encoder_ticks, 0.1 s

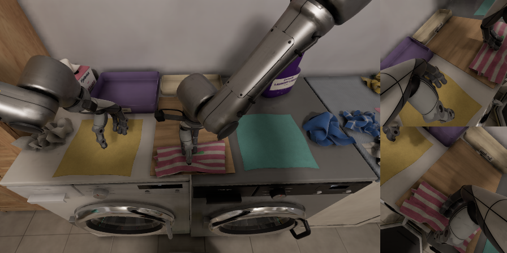R joints 117 32 -122 131 74 -40 118, 438 10 66, -48 0 -88, 87 10 -48, 39, tips 14 23 134, 25 78 135, 6 79 135, -11 80 131. L joints 118 77 -139 142 57 -34 78, 473 231 112, -29 0 -96, -90 34 28, 59, tips 12 -13 135, 25 -88 136, 6 -89 135, -11 -89 131. Torso joints 706. Base. Head 0 49. Camera 133 2 551, 66 0 -75, 0 -100 0
3380,2417,655,3542,2886,1594,3394,39,14,23,134,25,78,135,6,79,135,-11,80,131,3386,2922,468,3661,2694,1660,2938,59,12,-13,135,25,-88,136,6,-89,135,-11,-89,131,706,0,0,2048,2048,2603

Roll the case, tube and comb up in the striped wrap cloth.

3379,2417,655,3539,2888,1594,3391,40,14,23,134,25,79,135,6,79,135,-11,79,131,3386,2922,468,3660,2694,1660,2938,59,12,-13,134,25,-89,136,6,-89,135,-11,-89,131,706,0,0,2048,2048,2603
